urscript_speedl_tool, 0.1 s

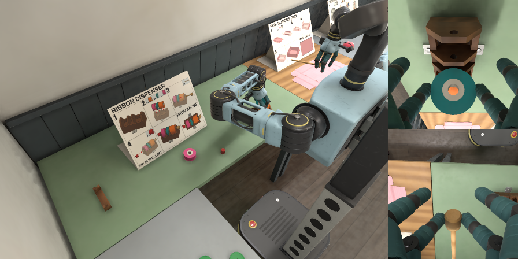R 597 634 1023, 0 100 0, -76 0 -65, 48, tips 19 -33 131, 19 32 131, -19 16 134, -19 -17 134. L 321 829 977, 25 95 19, -61 0 79, 98, tips 19 57 131, 19 -57 131, -19 -34 134, -19 34 134. Base. Camera 922, -1 72 69, 100 1 0

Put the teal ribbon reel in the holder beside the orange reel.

speedl(in_tool([0.000, 0.000, 0.000, 0.00, 0.00, 0.00]), a=5) # right
rq_move(144) # right
set_thumb([0.000, 0.000, 0.000]) # right
set_index([0.000, 0.000, 0.000]) # right
set_middle([0.000, 0.000, 0.000]) # right
set_ring([0.000, 0.000, 0.000]) # right
speedl(in_tool([0.009, 0.004, 0.016, -0.03, -0.26, 0.01]), a=5) # left
rq_move(31) # left
set_thumb([0.000, 0.000, 0.000]) # left
set_index([0.000, 0.000, 0.000]) # left
set_middle([0.000, 0.000, 0.000]) # left
set_ring([0.000, 0.000, 0.000]) # left
set_base([0.000, 0.000, 0.00])
